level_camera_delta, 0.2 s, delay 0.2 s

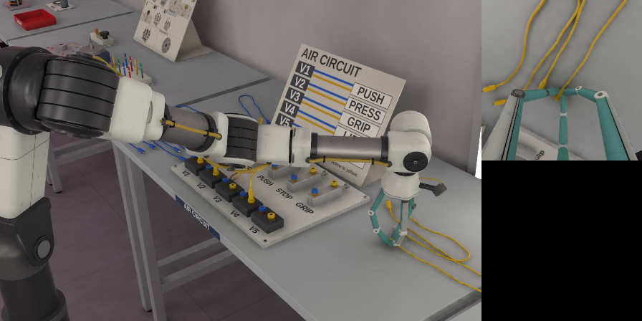R 282 898 1219, -8 99 11, -79 1 -62, 5, tips 0 -11 198, 6 5 197, -2 6 197. Base. Camera 902, -3 48 88, 100 7 0

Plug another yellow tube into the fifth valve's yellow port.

R499450499497498498513t500520493i481488491m519485489 B500500500
